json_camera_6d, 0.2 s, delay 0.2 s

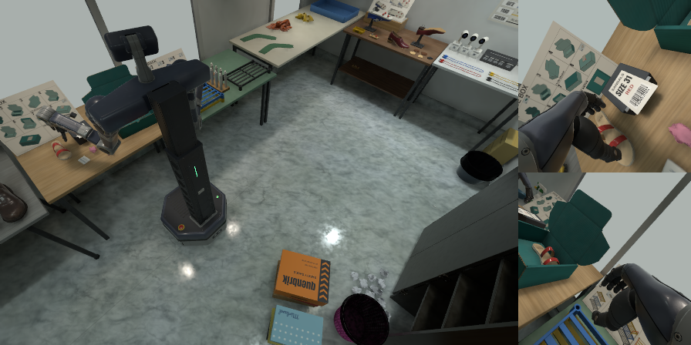R -594 -586 1667, -52 39 76, -81 -51 -30, 50, tips 15 14 124, 21 80 125, 4 79 125, -13 80 121, -27 82 109. L -1150 -224 1418, -17 71 68, 52 65 -55, 84, tips 15 3 124, 21 -96 125, 4 -96 126, -12 -96 122, -28 -96 106. Base. Camera 1976, 5 -59 -80
{"right": {"position": [-0.594, -0.586, 1.667], "rotation": [-0.274, 0.768, -0.580, -0.807, -0.511, -0.296], "gripper": 0.050, "thumb": [0.015, 0.014, 0.124], "index": [0.021, 0.080, 0.125], "middle": [0.004, 0.079, 0.125], "ring": [-0.013, 0.080, 0.121], "little": [-0.027, 0.082, 0.109]}, "left": {"position": [-1.150, -0.224, 1.418], "rotation": [0.835, -0.265, 0.483, 0.524, 0.653, -0.547], "gripper": 0.084, "thumb": [0.015, 0.003, 0.124], "index": [0.021, -0.096, 0.125], "middle": [0.004, -0.096, 0.126], "ring": [-0.012, -0.096, 0.122], "little": [-0.028, -0.096, 0.106]}, "base": [0.000, 0.000, 0.000]}

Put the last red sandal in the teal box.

{"right": {"position": [-0.595, -0.586, 1.668], "rotation": [-0.273, 0.768, -0.579, -0.808, -0.511, -0.295], "gripper": 0.050, "thumb": [0.015, 0.014, 0.124], "index": [0.020, 0.079, 0.125], "middle": [0.004, 0.079, 0.125], "ring": [-0.013, 0.080, 0.121], "little": [-0.028, 0.082, 0.109]}, "left": {"position": [-1.208, -0.190, 1.401], "rotation": [0.676, -0.445, 0.587, 0.724, 0.546, -0.421], "gripper": 0.084, "thumb": [0.015, 0.003, 0.124], "index": [0.021, -0.097, 0.125], "middle": [0.004, -0.096, 0.126], "ring": [-0.012, -0.096, 0.122], "little": [-0.028, -0.097, 0.106]}, "base": [0.000, 0.000, 0.000]}
